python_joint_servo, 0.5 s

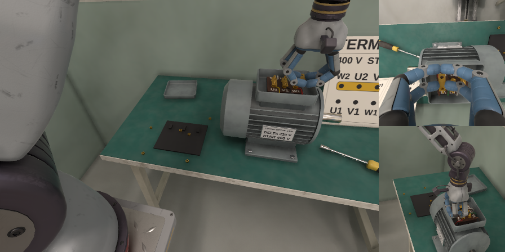R joints 38 34 98 0 49 -128, 713 -357 256, 0 0 -100, 0 100 0, 0, tips 18 -8 130, 18 5 130, -18 12 130, -18 -12 130. Torso joints 455. Base. Camera 225 -214 535, 70 23 -68, 25 -96 -7
arm.servo_j([0.666, 0.586, 1.707, -0.005, 0.849, -2.230])
arm.gripper.move(0.000)
arm.move_thumb(0.018, -0.008, 0.130)
arm.move_index(0.018, 0.005, 0.130)
arm.move_middle(-0.018, 0.012, 0.130)
arm.move_ring(-0.018, -0.012, 0.130)
torso.move(0.455)
base.move(0.000, 0.000, 0.000)

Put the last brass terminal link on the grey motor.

arm.servo_j([0.638, 0.641, 1.634, -0.006, 0.866, -2.210])
arm.move_thumb(0.018, -0.006, 0.129)
arm.move_index(0.018, 0.002, 0.129)
arm.move_middle(-0.018, 0.008, 0.128)
arm.move_ring(-0.018, -0.009, 0.128)
